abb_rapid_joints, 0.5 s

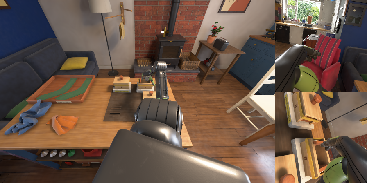R joints -8 32 78 102 32 -91 -41, 168 -711 155, -12 -26 -96, 89 -46 1, 96, tips 15 -12 123, 24 106 124, 6 107 126, -10 40 66, -21 39 60. L joints 17 28 -6 142 6 -80 76, 489 221 338, 71 -42 -56, -67 -64 -37, 96, tips 15 12 123, 21 -106 124, 4 -106 125, -13 -107 122, -28 -104 102. Torso joints 468. Base. Head -71 43. Camera 47 -80 642, 23 -69 -68, -95 -32 0
T_ROB_R: MoveAbsJ [-8.4,32.3,78.4,101.7,31.8,-91.3,-40.5], vmax, fine, tool0;
T_ROB_R: g_MoveTo 96.0;
T_ROB_R: Set_thumb [14.6,-12.4,122.9];
T_ROB_R: Set_index [23.6,105.6,124.0];
T_ROB_R: Set_middle [6.0,106.5,125.7];
T_ROB_R: Set_ring [-9.7,40.3,66.1];
T_ROB_R: Set_little [-21.4,38.7,59.8];
T_ROB_L: MoveAbsJ [17.4,28.0,-5.6,141.6,6.4,-79.6,75.8], vmax, fine, tool0;
T_ROB_L: g_MoveTo 96.0;
T_ROB_L: Set_thumb [15.0,12.0,123.1];
T_ROB_L: Set_index [21.1,-105.6,124.2];
T_ROB_L: Set_middle [4.0,-106.2,125.3];
T_ROB_L: Set_ring [-12.6,-106.9,121.5];
T_ROB_L: Set_little [-28.2,-104.4,102.2];
Set_torso [468.2];
Set_base [0.0,0.0,0.0];
Set_head [-71.3,43.2];

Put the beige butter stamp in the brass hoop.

T_ROB_R: MoveAbsJ [-15.7,28.3,84.4,106.5,47.7,-92.9,-60.4], vmax, fine, tool0;
T_ROB_R: Set_thumb [14.7,-12.4,123.0];
T_ROB_R: Set_middle [6.0,106.3,125.7];
T_ROB_R: Set_ring [-9.7,40.3,66.2];
T_ROB_R: Set_little [-21.0,39.2,59.4];
T_ROB_L: MoveAbsJ [17.4,27.9,-5.6,141.6,6.3,-79.7,75.8], vmax, fine, tool0;
